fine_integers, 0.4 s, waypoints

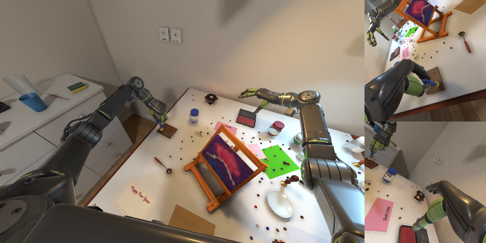R 659 -249 167, 28 41 -87, 48 73 50, 96, tips 15 -12 123, 21 106 124, 4 106 125, -13 107 122, -28 104 102. L 527 216 89, 1 1 -100, 17 99 1, 5, tips 15 -36 124, 24 -56 125, 6 -57 125, -10 -43 56, -22 -41 51. Base. Head 10 48. Camera 100 13 592, 66 12 -74, 17 -98 0
65935,-24941,16744,8313,27704,7320,9600,1498,-1201,12308,2111,10567,12423,395,10621,12530,-1255,10671,12162,-2816,10438,10222,52707,21634,8919,2625,31220,146,546,1512,-3638,12405,2428,-5620,12542,617,-5750,12492,-993,-4279,5605,-2163,-4139,5134,0,0,0,1735,8370

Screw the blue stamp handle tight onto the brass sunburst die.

65931,-24930,16747,8314,27712,7323,9600,1493,-1193,12310,2112,10562,12425,393,10616,12531,-1256,10666,12164,-2816,10434,10224,52745,21573,8488,9911,29867,158,0,1696,-5701,11597,2148,-4631,12134,545,-4783,12080,-1031,-4249,5615,-2117,-4123,5222,-61,-18,4,1722,8367
